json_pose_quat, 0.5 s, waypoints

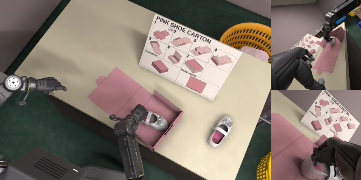R 472 -113 51, 19 0 -98, 89 -41 17, 0, tips 27 60 91, 17 35 100, 4 29 97, -8 36 46, -18 35 42. L 455 247 151, 14 -35 -93, -34 86 -38, 36, tips 13 -6 94, 13 -72 95, 5 -37 62, -8 -34 56, -18 -33 50. Base. Camera 120 -180 1281, 35 8 -93, 22 -97 0
{"right": {"position": [0.472, -0.113, 0.051], "rotation": [0.051, 0.837, 0.539, 0.079], "gripper": 0.000, "thumb": [0.027, 0.060, 0.091], "index": [0.017, 0.035, 0.100], "middle": [0.004, 0.029, 0.097], "ring": [-0.008, 0.036, 0.046], "little": [-0.018, 0.035, 0.042]}, "left": {"position": [0.455, 0.247, 0.151], "rotation": [0.035, -0.181, 0.965, -0.188], "gripper": 0.036, "thumb": [0.013, -0.006, 0.094], "index": [0.013, -0.072, 0.095], "middle": [0.005, -0.037, 0.062], "ring": [-0.008, -0.034, 0.056], "little": [-0.018, -0.033, 0.050]}, "base": [0.000, 0.000, 0.000]}

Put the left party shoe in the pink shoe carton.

{"right": {"position": [0.446, -0.122, 0.056], "rotation": [0.039, 0.712, 0.694, 0.098], "thumb": [0.018, 0.068, 0.085], "index": [0.016, 0.026, 0.095], "middle": [0.004, 0.027, 0.095], "ring": [-0.009, 0.036, 0.047]}, "left": {"position": [0.455, 0.247, 0.152], "rotation": [0.036, -0.181, 0.965, -0.187], "middle": [0.005, -0.037, 0.063], "little": [-0.018, -0.033, 0.051]}}
